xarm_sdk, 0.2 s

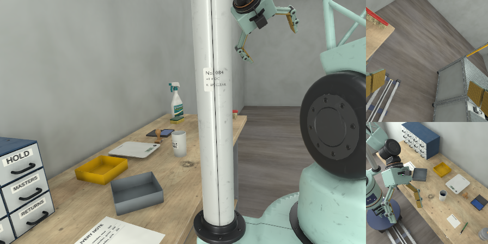R 684 168 1362, 76 -27 -58, 11 -84 54, 176. Camera -354 115 1352, 88 39 -27, 39 -92 -7
arm.set_servo_cartesian([683.9, 168.5, 1362.5, 137.3, -37.5, 36.8])
arm.set_gripper_position(850)

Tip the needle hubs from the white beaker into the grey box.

arm.set_servo_cartesian([669.4, 199.7, 1336.5, 146.5, -32.5, 37.0])
